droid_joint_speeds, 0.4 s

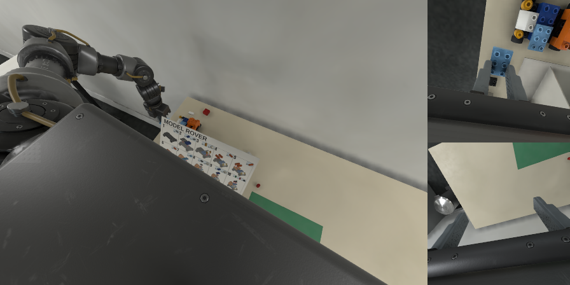R joints -4 136 2 124 -58 34 136, 357 -477 550, 0 0 -100, 0 100 0, 110. L joints 65 66 -105 89 -51 -9 -64, 398 520 121, 0 -1 -100, 8 -100 1, 24. Torso joints 883. Base. Head 32 62. Camera 104 35 830, 40 25 -88, 53 -85 0

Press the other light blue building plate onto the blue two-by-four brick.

[0.00, 0.00, 0.00, 0.01, 0.00, 0.00, 0.01, 0.00, 0.10, -0.58, 0.07, -0.57, -0.18, 0.17, 0.16, 0.91, 0.000, 0.000, 0.000, 0.000, 0.00, 0.00]
